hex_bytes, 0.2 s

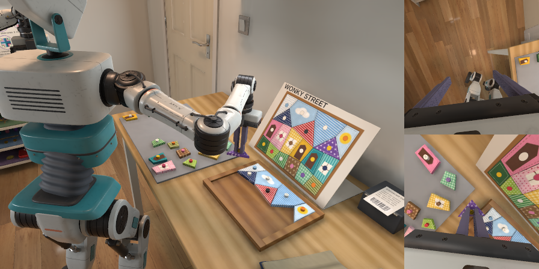R 141 598 884, 0 100 0, 89 0 -45, 12. L -686 406 1158, 0 100 0, 93 0 37, 128. Base. Camera 1451, 0 52 86, 100 0 0

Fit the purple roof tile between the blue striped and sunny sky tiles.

6DFA108038027F592EFFF800800800800800800000800800800
